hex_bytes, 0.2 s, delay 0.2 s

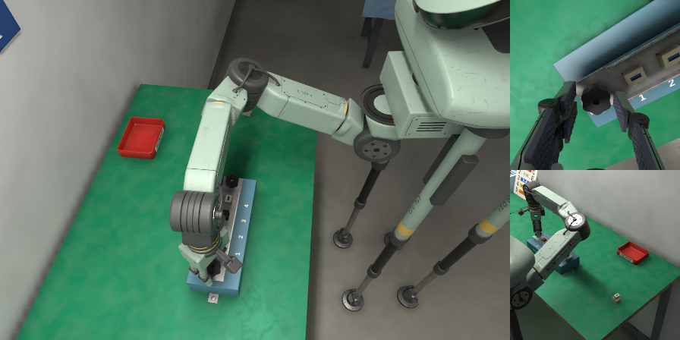R -106 756 282, 0 100 1, 62 0 78, 44. Base. Camera 857, -1 81 58, 100 2 0

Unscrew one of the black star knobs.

8077F48047F87F8D85A25800800800
